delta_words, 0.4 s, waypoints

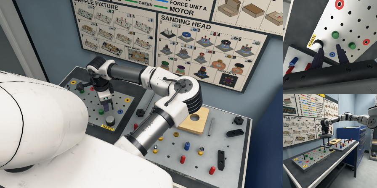R -165 787 650, 0 100 0, -38 0 93, 36. Base. Camera 887, 0 74 67, 100 0 0

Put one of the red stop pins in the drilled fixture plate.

R right 101 up 12 near 59 tipaway 0 open 3 B500500500
